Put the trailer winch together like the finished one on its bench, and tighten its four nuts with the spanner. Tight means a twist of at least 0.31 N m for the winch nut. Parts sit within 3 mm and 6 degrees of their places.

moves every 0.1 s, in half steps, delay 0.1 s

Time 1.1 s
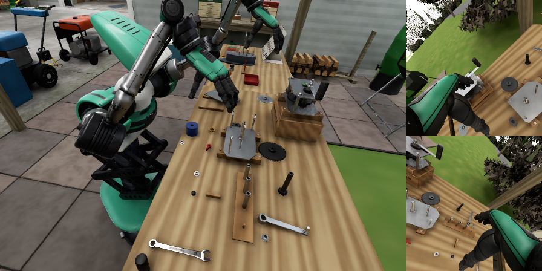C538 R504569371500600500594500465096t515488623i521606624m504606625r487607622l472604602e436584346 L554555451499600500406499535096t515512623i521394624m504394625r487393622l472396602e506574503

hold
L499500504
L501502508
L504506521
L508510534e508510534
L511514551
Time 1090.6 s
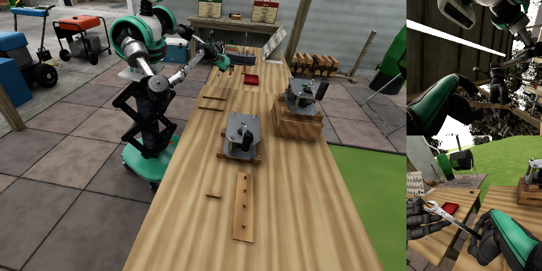C538 R528609546499570571599509492002t518534606i518557608m506545563r489542556l478542551e452603453 L527595562535505407548584523036t514478624i524428625m507427625r490460566l479461560e471592672

L467500512
L474500522
L482502533
L488502543
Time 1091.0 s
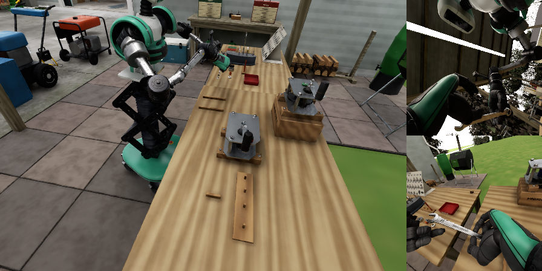C538 R528609546499570571599509492002t518534606i518557608m506545563r489542556l478542551e452603453 L521595565536505407548584523036t515478624i524428625m507427625r490460566l479461560e465588676

L492502545
L494502544
L493502539
L494502533
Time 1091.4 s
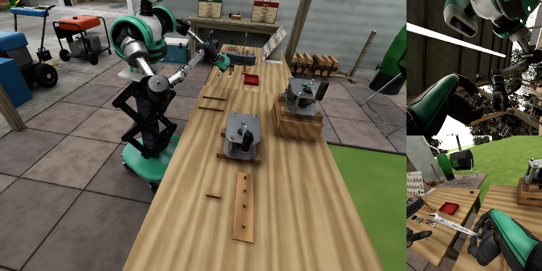C538 R528609546499570571599509492002t518534606i518557608m506545563r489542556l478542551e452603453 L519596575536505407549584523036t515478624i524428625m507427625r490460566l479461560e461583679

L495502526
L497500518
L498500512
hold
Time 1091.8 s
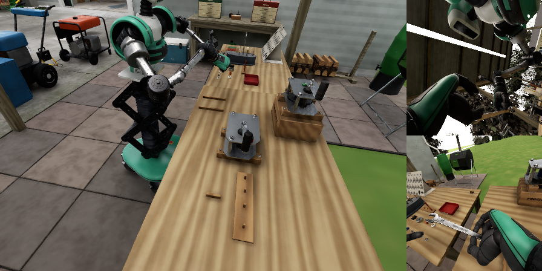C538 R528609546499570571599509492002t518534606i518557608m506545563r489542556l478542551e452603453 L518596579536505407549584523036t515478624i524428625m507427625r490460566l479461560e459581680

hold
hold
hold
Le504492501
hold
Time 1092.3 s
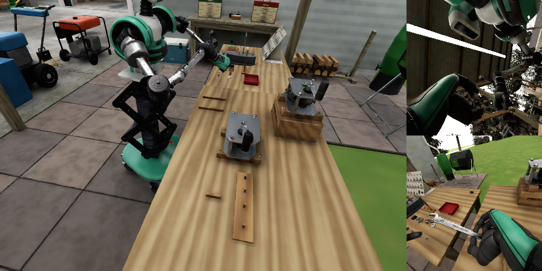C538 R528609546499570571599509492002t518534606i518557608m506545563r489542556l478542551e452603453 L518596580535505407549584523036t515478624i524428625m507427625r490460566l479461560e460580680

Le506486499
hold
Le508486499
hold
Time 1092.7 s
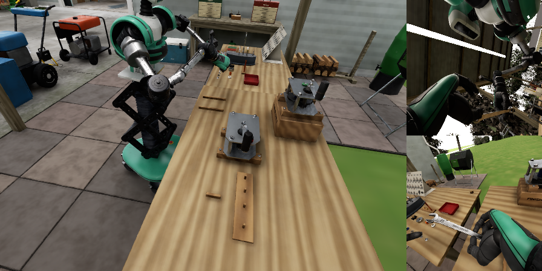C538 R529609546499570571599509492002t518534606i518557608m506545563r489542556l478542551e452603453 L518596580536504407549584523036t515478624i524428625m507427625r490460566l479461560e460578680

Le506488499
hold
L500498502500498500500
R498502498 L497502504502498502500
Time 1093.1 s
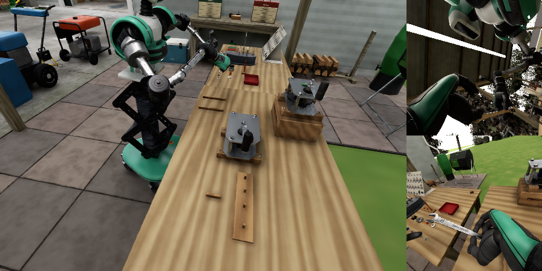C538 R529609546499570571599509492002t518534606i518557608m506545563r489542556l478542551e452603453 L518596580535504407549584522036t515478624i524428625m507427625r490460566l479461560e462576680

R497500493500502500500 L499500506503496505500
R496502489 L502500513506494509500
R495504483498504500500 L500498520510490514500
R492506476496506501500 L501496527515486519500
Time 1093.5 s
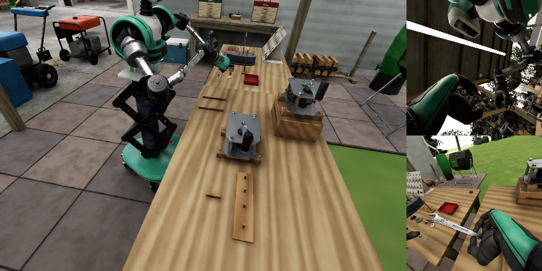C538 R528610545500570571599509491002t518534606i518557608m506545563r489542556l478542551e451603451 L519597582539509408544586527036t515478624i524428625m507427625r490460566l479461560e457574682

R489508472496510501500 L500498533516484521500
R488510465494510499500 L502498535518484524500e436480517
R487512459494510499500e472494477 L502500535518482526500
R486514457492512501500 L504500533518482526500e435484510
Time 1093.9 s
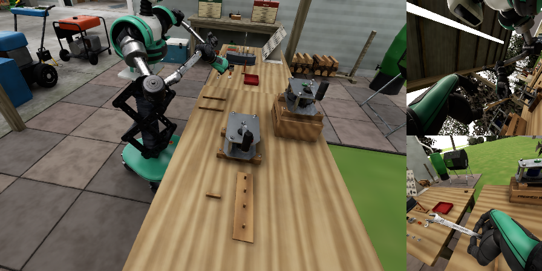C538 R526611539504573569598509485002t518534606i518557608m506545563r489542556l478542551e447603449 L519597588545524414529587539036t515478624i524428625m507427625r490460566l479461560e449570685

R486506455492514499500 L504492535518482524500
R482520454492514501500t499504498i501493497r500501500 L502502535518482526500
R486512453492512501500e462480477 L502498533518482526500
R486516453492512501500 L504500533518484524500e453476500
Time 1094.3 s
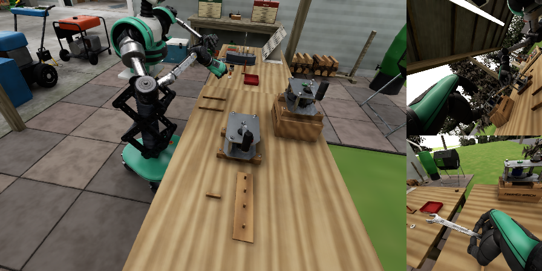C538 R524614530510576564597508475002t518534606i518557608m506545563r489542556l478542551e441601444 L520597595549543425507585553036t515478624i524428625m507427625r490460566l479461560e436566686

R486514453492514501500 L506498534520484524500
R484516454492514501500 L506500534520482526500
R484514452492514501500t500506497i501493497 L504502531518482526500
R484516452492512501500 L502502523518482524500
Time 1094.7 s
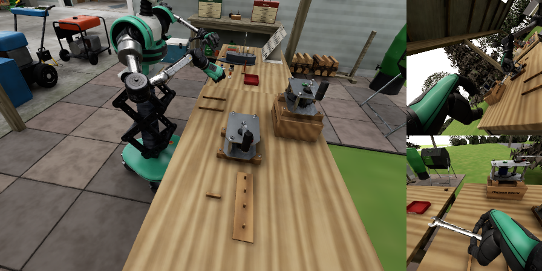C538 R521618520516580558594506466001t517534607i519556608m506545563r490543556l478542551e433597439 L521598603548561438485576563036t515478624i524428625m507427625r490460566l479461560e427560685

R484516452494512501500 L501504514520482524500
R484514452494514501500 L499508504520482524500
R484514452492514501500 L498512498518482526500
R486514453492514501500 L497512495518482526500
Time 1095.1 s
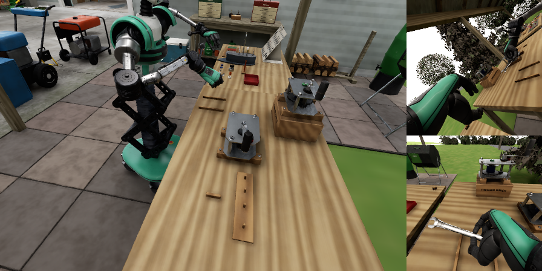C538 R518621510521583552590505457001t516534607i519555608m506545563r490543556l478542551e425592436 L521600607543577453464563569036t515478624i524428625m507427625r490460566l479461560e424551683

R486514455492512499500 L497512493518484526500
R486516455492512499500 L499512494518484524500
R486516453492514501500 L499514494518482524500
R486516453492514501500 L499514496518482524500
